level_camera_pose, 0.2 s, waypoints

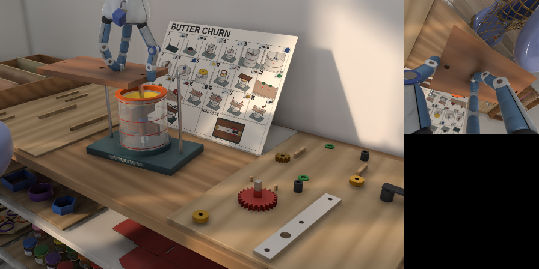R -161 219 873, -17 98 7, -85 -19 49, 48, tips 0 -70 146, 7 10 147, -8 11 147. Base. Camera 475, -1 39 92, 100 1 0
R460555468483598507415481549048t500500500i500500500m500500500 B500500500

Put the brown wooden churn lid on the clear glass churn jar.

R462554472483598508414481548034t500524502i474486481m524481481
